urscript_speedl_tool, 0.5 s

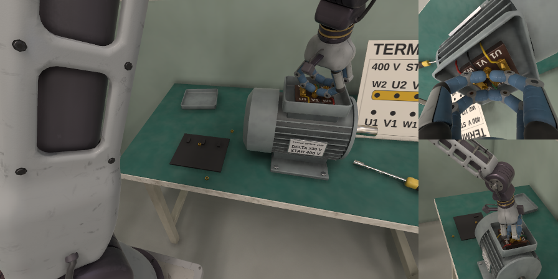R 258 304 497, 15 96 25, -69 -8 72, 5, tips 18 -10 130, 18 10 131, -18 6 130, -18 -6 130. Base. Camera 535, -5 68 73, 100 7 0

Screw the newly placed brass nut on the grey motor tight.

speedl(in_tool([0.001, -0.014, -0.002, 0.03, -0.08, 0.66]), a=5)
rq_move(254)
set_thumb([0.000, 0.000, 0.000])
set_index([0.000, 0.000, 0.000])
set_middle([0.000, 0.000, 0.000])
set_ring([0.000, 0.000, 0.000])
set_base([0.000, 0.000, 0.000])
